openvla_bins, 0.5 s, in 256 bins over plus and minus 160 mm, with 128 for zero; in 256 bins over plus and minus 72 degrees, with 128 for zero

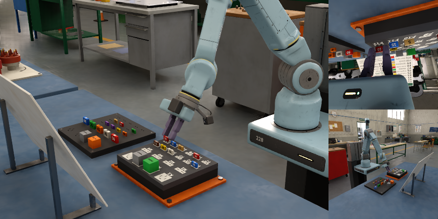R 20 71 1160, -43 90 -3, 61 26 -75, 18. Base. Camera 537, -2 -94 -35

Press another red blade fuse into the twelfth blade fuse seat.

128 133 130 128 128 128 0 128 128 128
